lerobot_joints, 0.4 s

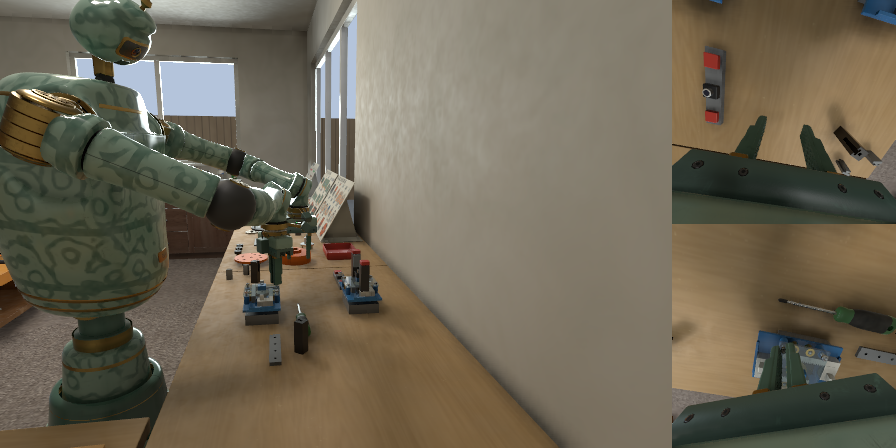R joints 72 0 -90 81 98 -105 -93, 409 67 865, 1 -1 -100, 48 -88 1, 8. L joints 73 50 -86 97 101 -94 -10, 471 267 873, 0 0 -100, -100 -5 0, 48. Torso joints 354. Base. Camera 455 -958 1216, 11 97 -20, 99 -11 1
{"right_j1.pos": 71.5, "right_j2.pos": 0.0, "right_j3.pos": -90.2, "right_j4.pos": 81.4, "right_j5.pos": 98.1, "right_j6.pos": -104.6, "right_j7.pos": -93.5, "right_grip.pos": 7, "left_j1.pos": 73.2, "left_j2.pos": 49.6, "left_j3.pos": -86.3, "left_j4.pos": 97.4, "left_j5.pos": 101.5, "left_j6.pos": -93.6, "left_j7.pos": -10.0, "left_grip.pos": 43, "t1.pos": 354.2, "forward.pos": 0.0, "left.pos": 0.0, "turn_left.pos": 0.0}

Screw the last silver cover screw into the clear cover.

{"right_j1.pos": 74.0, "right_j2.pos": -0.8, "right_j3.pos": -93.2, "right_j4.pos": 80.2, "right_j5.pos": 99.9, "right_j6.pos": -101.6, "right_j7.pos": -38.9, "right_grip.pos": 0, "left_j1.pos": 73.2, "left_j2.pos": 49.6, "left_j3.pos": -86.3, "left_j4.pos": 97.4, "left_j5.pos": 101.5, "left_j6.pos": -93.5, "left_j7.pos": -10.1, "left_grip.pos": 43, "t1.pos": 354.2, "forward.pos": 0.1, "left.pos": 0.0, "turn_left.pos": 0.0}
